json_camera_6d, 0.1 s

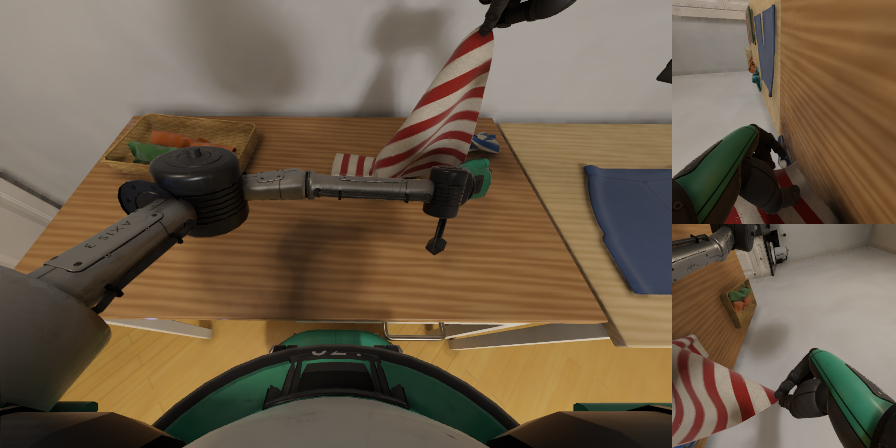R 199 -262 295, -3 -25 97, -95 -29 -11, 0, tips 8 43 124, 18 45 123, 6 44 64, -10 43 56, -22 42 51. L 262 -100 516, 0 -36 93, -100 -4 -1, 28, tips 15 -17 124, 15 -76 126, 7 -43 74, -10 -40 66, -22 -39 60. Base. Head 0 52. Camera 1283, 0 -52 -86
{"right": {"position": [0.199, -0.262, 0.295], "rotation": [-0.306, 0.923, 0.231, -0.951, -0.289, -0.109], "gripper": 0.000, "thumb": [0.008, 0.043, 0.124], "index": [0.018, 0.045, 0.123], "middle": [0.006, 0.044, 0.064], "ring": [-0.010, 0.043, 0.056], "little": [-0.022, 0.042, 0.051]}, "left": {"position": [0.262, -0.100, 0.516], "rotation": [-0.039, 0.931, 0.363, -0.999, -0.036, -0.013], "gripper": 0.028, "thumb": [0.015, -0.017, 0.124], "index": [0.015, -0.076, 0.126], "middle": [0.007, -0.043, 0.074], "ring": [-0.010, -0.040, 0.066], "little": [-0.022, -0.039, 0.060]}, "base": [0.000, 0.000, 0.000], "head": [-0.001, 0.906]}

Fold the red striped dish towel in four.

{"right": {"position": [0.199, -0.262, 0.295], "rotation": [-0.306, 0.923, 0.231, -0.951, -0.289, -0.108], "gripper": 0.000, "thumb": [0.015, 0.051, 0.122], "index": [0.018, 0.039, 0.122], "middle": [0.006, 0.044, 0.064], "ring": [-0.011, 0.043, 0.056], "little": [-0.021, 0.042, 0.052]}, "left": {"position": [0.263, -0.103, 0.521], "rotation": [-0.038, 0.931, 0.363, -0.999, -0.036, -0.012], "gripper": 0.027, "thumb": [0.015, -0.017, 0.124], "index": [0.015, -0.076, 0.126], "middle": [0.007, -0.043, 0.074], "ring": [-0.010, -0.040, 0.065], "little": [-0.022, -0.039, 0.059]}, "base": [0.000, 0.000, 0.000], "head": [0.000, 0.905]}
